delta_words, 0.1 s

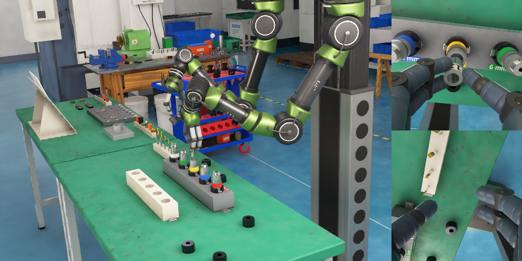R -123 577 2205, 0 100 0, 67 0 74, 42, tips 0 -30 145, 12 29 147, -12 29 147. L -51 614 1812, 0 100 -1, -45 1 89, 10, tips 0 13 145, 12 -13 146, -12 -15 147. Base. Camera 781, -2 29 96, 100 6 0

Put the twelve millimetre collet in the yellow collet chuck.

R right 0 open 1t500500500i500501500m500500500 L down 6 away 3 tipaway 1 cw 1 close 10t500492497i500507498m500508497 B500500500
